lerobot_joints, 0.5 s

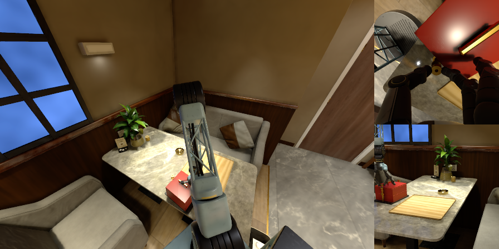R joints 21 41 -11 142 -69 -7 66, 383 -196 171, 0 0 -100, 89 -45 0, 21, tips 0 -23 175, 30 95 176, 0 21 177, -30 100 175. Torso joints 667. Base. Camera 12 150 1089, 67 -50 -55, -60 -80 0
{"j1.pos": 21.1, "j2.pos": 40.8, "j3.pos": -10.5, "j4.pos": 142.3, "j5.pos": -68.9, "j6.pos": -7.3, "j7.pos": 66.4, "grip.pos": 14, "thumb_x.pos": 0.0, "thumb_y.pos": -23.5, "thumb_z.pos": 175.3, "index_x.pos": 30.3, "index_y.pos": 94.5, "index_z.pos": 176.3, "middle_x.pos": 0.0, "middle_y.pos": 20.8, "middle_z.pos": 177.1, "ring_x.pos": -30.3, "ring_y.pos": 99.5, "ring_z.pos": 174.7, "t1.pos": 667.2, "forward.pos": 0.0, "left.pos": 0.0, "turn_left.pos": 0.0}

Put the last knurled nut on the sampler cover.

{"j1.pos": 22.7, "j2.pos": 41.0, "j3.pos": -8.9, "j4.pos": 142.3, "j5.pos": -63.2, "j6.pos": -6.4, "j7.pos": 72.2, "grip.pos": 4, "thumb_x.pos": 0.0, "thumb_y.pos": -15.3, "thumb_z.pos": 172.8, "index_x.pos": 30.3, "index_y.pos": 94.2, "index_z.pos": 176.4, "middle_x.pos": 0.0, "middle_y.pos": 8.4, "middle_z.pos": 172.9, "ring_x.pos": -30.3, "ring_y.pos": 99.2, "ring_z.pos": 174.9, "t1.pos": 667.1, "forward.pos": 0.0, "left.pos": -0.1, "turn_left.pos": 0.0}
